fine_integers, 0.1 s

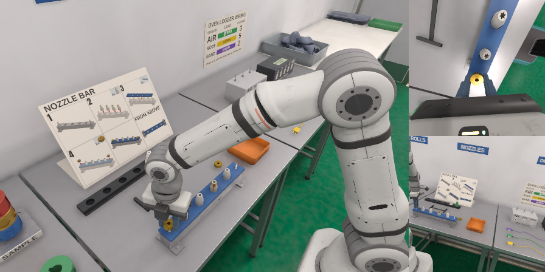R 500 196 92, 0 0 -100, -94 -33 0, 29. Base. Camera 205 504 716, 43 -66 -61, -82 -57 4
49986,19612,9181,25619,-18124,40,2872,0,0,0

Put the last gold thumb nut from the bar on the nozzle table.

50608,19747,11061,25641,-18124,56,1760,23,0,0
